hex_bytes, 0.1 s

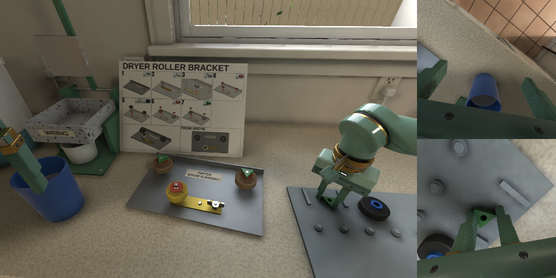R 301 405 303, 0 100 -1, -73 1 68, 27. L -293 205 161, 0 100 0, -95 0 -31, 110. Base. Head -18 36. Camera 1331, 0 59 81, 100 0 0

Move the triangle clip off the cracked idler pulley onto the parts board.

8077FA809800800800FFF800800800800800800000800800800800800
